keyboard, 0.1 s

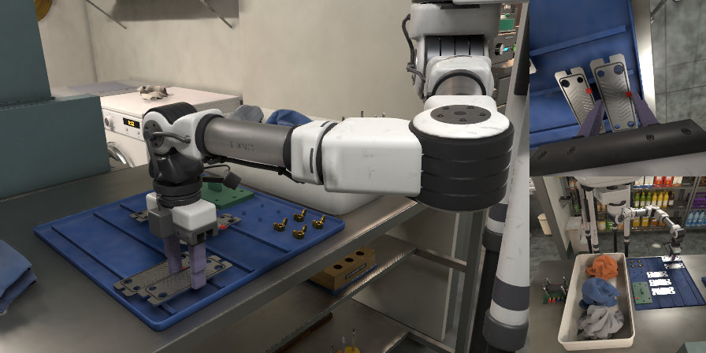R -130 363 606, 0 100 0, 71 0 -71, 49. Base. Camera 403, -1 33 94, 100 3 0

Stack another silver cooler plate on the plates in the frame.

> d10 r13 w19 x11
